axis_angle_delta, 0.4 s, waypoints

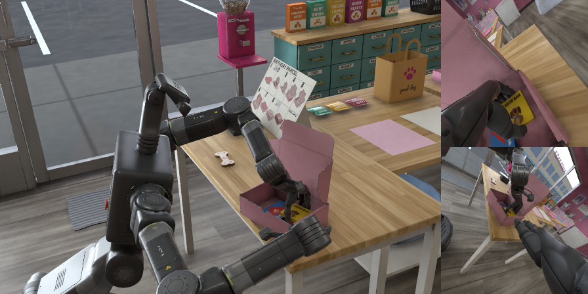R 467 -371 902, 6 17 -98, 34 92 18, 30, tips 55 104 74, 27 143 97, 5 153 102, -18 145 97, -40 123 85. L 537 -52 821, -1 0 -100, -85 -52 0, 71, tips 15 -7 124, 21 -95 127, 4 -92 125, -12 -91 122, -28 -91 108. Base. Camera 152 -1347 1738, 10 89 -45, 99 -14 -5

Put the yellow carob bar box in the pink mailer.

right position: 0.0 0.0 0.0; rotation: -0.47 -0.78 -0.40 0.1; index: 0.0 0.0 0.0; middle: 0.0 0.1 -0.1; ring: 0.0 0.0 0.0
left position: -0.2 0.0 -3.5; rotation: -0.32 -0.94 0.04 0.1; gripper: 5.6; thumb: -0.2 -1.5 -0.1; index: 0.0 0.2 0.0; middle: 0.0 1.0 -0.1; ring: 0.0 0.3 0.0; little: 0.0 0.0 0.0
base: 0.0 0.0 0.0
